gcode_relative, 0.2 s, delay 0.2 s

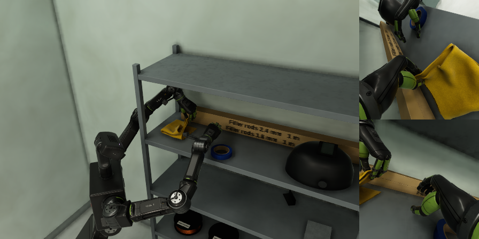R 613 79 440, 30 70 -64, 62 37 69, 50, tips 15 14 124, 21 80 125, 4 79 125, -13 80 121, -27 82 109. L 531 243 454, 14 30 -94, -62 77 15, 4, tips 15 -35 126, 21 -55 127, 4 -52 127, -12 -47 122, -27 -49 109. Camera 119 -1385 1371, 19 86 -48, 97 -23 -4

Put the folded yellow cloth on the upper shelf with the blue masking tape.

T1 G91 G1 X0.0 Y0.0 Z0.0 A0.0 B0.0 C0.0 S50.9
T2 G91 G1 X7.5 Y1.3 Z-11.0 A1.8 B0.0 C0.4 S0.0
